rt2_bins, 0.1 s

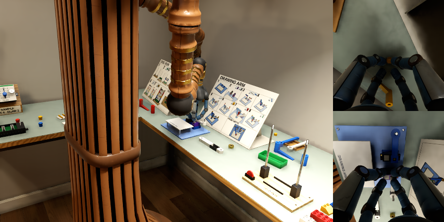R 477 94 74, 0 0 -100, 66 -75 0, 22, tips 0 -21 179, 21 0 179, 0 20 179, -20 0 179. L 762 437 44, 0 0 -100, -100 -5 0, 24, tips 0 22 179, 22 0 179, 0 -22 179, -22 0 179. Base. Camera -525 -964 652, 57 74 -36, 80 -59 4

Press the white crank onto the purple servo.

0 128 128 128 128 128 128 227 128 128 128 128 128 128 128 128 128 128 128 128 128 128 128 128 128 128 223 128 128 128 128 128 128 128 128 128 128 128 128 128 128 128
